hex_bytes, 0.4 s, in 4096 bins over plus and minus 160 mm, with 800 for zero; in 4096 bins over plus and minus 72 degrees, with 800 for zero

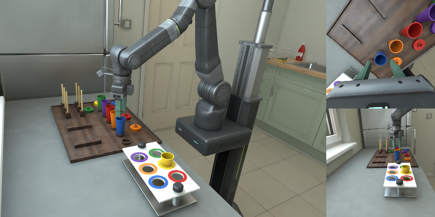R -132 401 893, 0 100 0, 15 0 99, 56. Base. Camera 523, 4 39 92, 100 -9 0

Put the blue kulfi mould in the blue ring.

8087FE98D8008008007E8800800800
